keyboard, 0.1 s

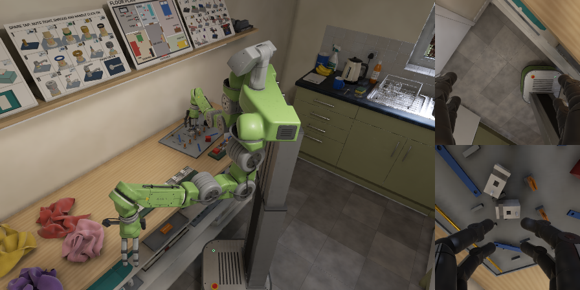R -136 1131 1693, -18 98 -12, 55 0 -84, 34, tips 18 -25 146, 18 25 147, -18 25 146, -18 -25 147. L -250 921 611, 0 100 0, -4 0 100, 126, tips 18 74 147, 18 -74 147, -18 -74 147, -18 74 147. Base. Camera 2068, 3 60 80, 100 -5 0

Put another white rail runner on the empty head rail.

R> f1 x1
